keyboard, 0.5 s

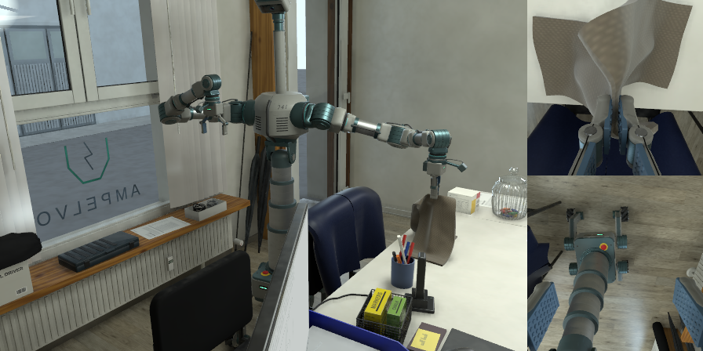R -224 366 1955, 0 100 0, -87 0 49, 96. L 634 576 1671, 0 100 1, -61 1 -79, 4. Base. Camera 1539, -1 27 96, 100 4 0

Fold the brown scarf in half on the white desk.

L> a16 r58 s23 x4
